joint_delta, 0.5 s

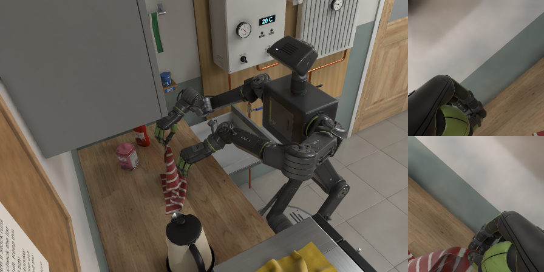R joints 60 34 -33 111 38 -90 33, 568 -170 1145, 31 6 -95, 94 17 31, 0, tips 17 46 121, 20 59 125, 4 56 123, -12 53 122, -28 55 109. L joints 113 29 -104 109 46 -67 87, 568 42 1159, 41 -5 -91, -90 12 -41, 0, tips 15 -50 120, 23 -53 126, 4 -50 124, -13 -51 122, -28 -52 109. Torso joints 464. Base. Camera 798 879 2002, -28 -73 -62, -90 43 -9

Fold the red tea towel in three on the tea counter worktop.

Rt501515493i500487495m499498499l500500500 Lt503486493i497514494m500504498r500500500l500500500
